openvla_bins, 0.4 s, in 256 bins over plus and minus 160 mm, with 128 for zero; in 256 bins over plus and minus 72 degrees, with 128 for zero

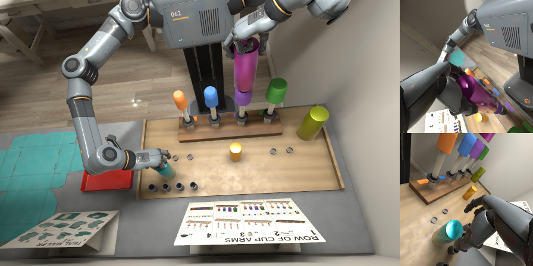R -160 114 813, 15 43 89, 96 -29 -2, 50, tips 17 1 124, 28 91 125, 6 44 75, -13 41 66. L 133 -234 609, 13 44 89, 99 3 -16, 62, tips 17 -7 124, 27 -87 125, 6 -85 124, -13 -42 57. Base. Camera 948, -14 -43 -89

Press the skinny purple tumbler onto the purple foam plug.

128 128 128 128 128 128 131 128 128 128 128 128 128 128 128 128 128 128 128 129 135 139 128 128 128 127 128 128 128 128 128 128 128 128 128 128 128 128 128 128 128
